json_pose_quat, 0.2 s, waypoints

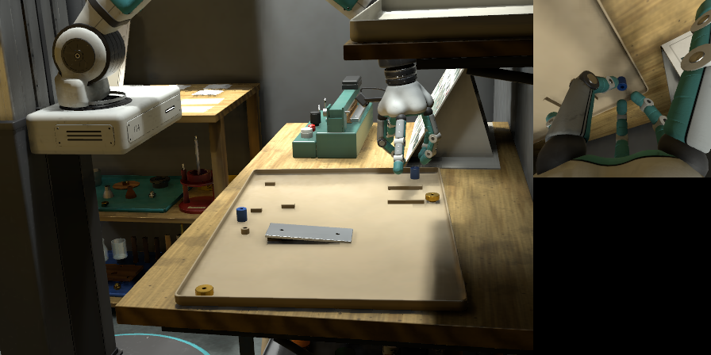R 690 64 48, 14 2 -99, 98 15 14, 30, tips 0 -23 147, 113 -37 129, 13 18 147, -14 19 147, -113 -37 129. Base. Camera 762 -1355 438, -24 93 -29, 97 23 -6
{"arm": {"position": [0.690, 0.064, 0.048], "rotation": [0.045, 0.650, 0.757, 0.053], "gripper": 0.030, "thumb": [0.000, -0.023, 0.147], "index": [0.113, -0.037, 0.129], "middle": [0.013, 0.018, 0.147], "ring": [-0.014, 0.019, 0.147], "little": [-0.113, -0.037, 0.129]}, "base": [0.000, 0.000, 0.000]}

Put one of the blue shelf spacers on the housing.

{"arm": {"position": [0.691, 0.065, 0.035], "ring": [-0.014, 0.018, 0.146], "little": [-0.113, -0.037, 0.130]}}
